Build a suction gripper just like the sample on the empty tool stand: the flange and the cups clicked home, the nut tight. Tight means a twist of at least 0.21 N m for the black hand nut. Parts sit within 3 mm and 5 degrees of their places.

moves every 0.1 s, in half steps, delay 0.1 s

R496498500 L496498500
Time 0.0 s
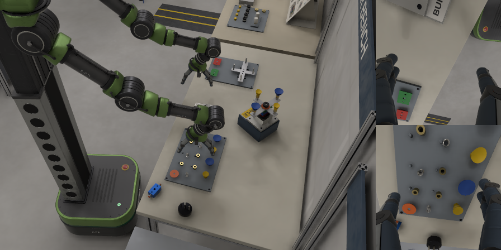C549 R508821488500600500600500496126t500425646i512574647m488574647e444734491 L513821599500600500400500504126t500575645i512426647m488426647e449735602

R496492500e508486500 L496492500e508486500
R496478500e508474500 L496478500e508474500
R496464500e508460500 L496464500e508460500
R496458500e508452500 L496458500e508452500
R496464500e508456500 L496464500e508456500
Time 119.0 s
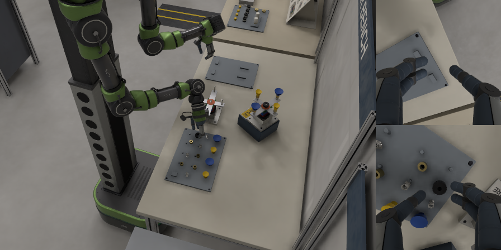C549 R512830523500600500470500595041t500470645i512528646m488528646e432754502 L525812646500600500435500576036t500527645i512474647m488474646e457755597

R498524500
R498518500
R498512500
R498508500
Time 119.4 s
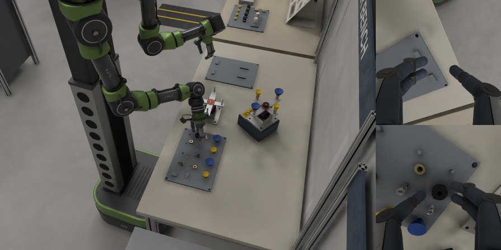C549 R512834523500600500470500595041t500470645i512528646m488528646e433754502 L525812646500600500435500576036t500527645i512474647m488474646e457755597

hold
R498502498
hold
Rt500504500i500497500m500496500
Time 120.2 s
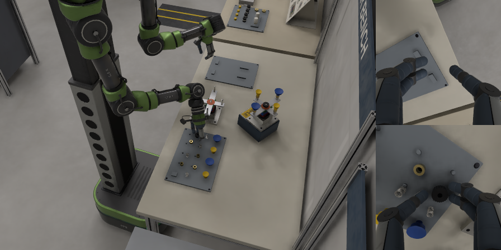C549 R512835523500600500470500595032t500476645i512524646m488524646e433754503 L525812646500600500435500576036t500527645i512474647m488474646e457755597

Rt500504500m500496500
Rt500504500i500496500m500496500
Rt500504500i500496500m500496500
Rt500505500m500496500
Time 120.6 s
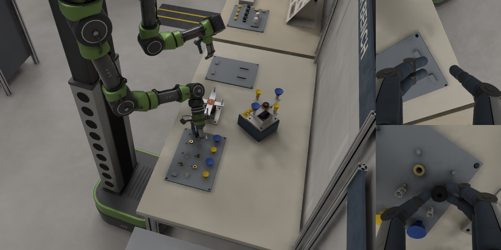C549 R512835523500600500470500595024t500480645i512520646m488520646e433754503 L525812646500600500435500576036t500527645i512474647m488474646e457755597

Rt500499500i500496500m500501500
Ri500496501
Rt500501500i500501501m500499500
Rt500511497i500497499m500493498
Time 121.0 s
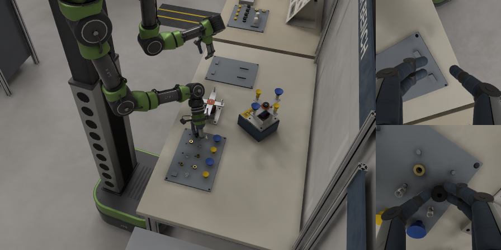C549 R512835523500600500470500595023t500479646i512517647m488521647e433754503 L525812646500600500435500576036t500527645i512474647m488474646e457755597

Rt500517494i500492496m500488496
Rt500514495m500489497
Rt500513495i500489496m500487496
Rt500513495i500489496
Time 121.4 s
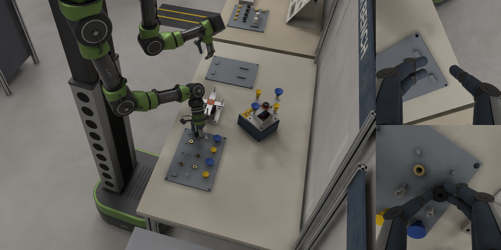C549 R512835523500600500470500595019t500483645i512518646m488520647e433754503 L525812646500600500435500576036t500527645i512474647m488474646e457755597

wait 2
R498478500500494500500
R498456500500486500500
R498434502500474500500
R498426502500462500500
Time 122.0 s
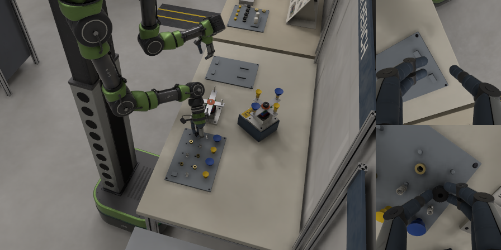C549 R512833523500600500468500595018t500483645i512517646m488520647e432754502 L525812646500600500435500576036t500527645i512474647m488474646e457755597

R500422504500454500500
R502420506500450500500
R504420510500450500500
R504422514500450500500
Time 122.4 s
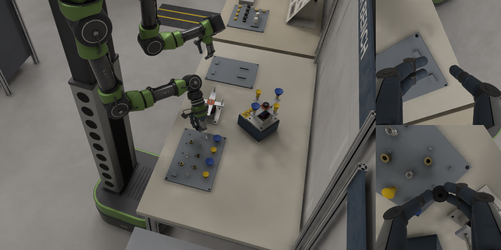C549 R512819524500600500444500583018t500483645i512517646m488520647e426755499 L524812646500600500435500576036t500527645i512474647m488474646e457755597

R505424520502450498500
R509426524502450498500
R513430532500450500500
R517436540500450500500
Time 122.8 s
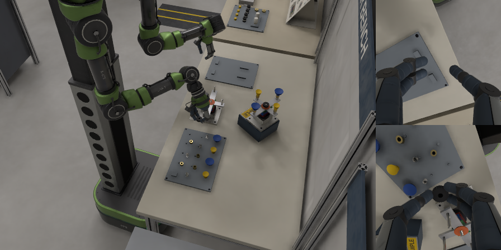C549 R513808527500600500426500567018t500483645i512517646m488520647e424755498 L525812646500600500435500576036t500527645i512474647m488474646e457755597

R521446551500450500500
R524456557500450500500
R526468563500450500500
R528478567500450500500
